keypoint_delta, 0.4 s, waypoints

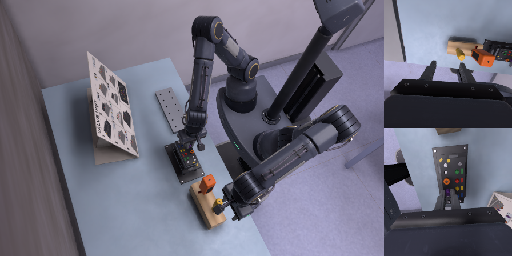R 141 1218 611, 0 100 0, -91 0 -41, 12. L 265 1063 298, 0 100 0, -45 0 89, 58. Base. Camera 1349, 11 86 49, 99 -12 0

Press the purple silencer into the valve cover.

R500504501490500495511500505 L500500500498500504502500496 B500500500
